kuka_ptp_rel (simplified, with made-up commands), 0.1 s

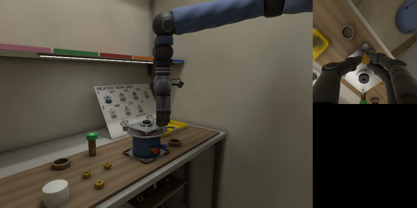R joints 105 36 -114 93 -75 11 9, 836 -244 155, 0 0 -100, -72 69 0, 13, tips 0 -19 177, 15 17 178, -15 16 178. Torso joints 724. Base. Camera 369 310 344, 66 -73 -17, -74 -67 1

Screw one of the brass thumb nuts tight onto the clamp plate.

PTP_REL {A1 -0.89, A2 0.24, A3 1.43, A4 -0.09, A5 -1.01, A6 -0.79, A7 9.97}
GRIP(0.3)
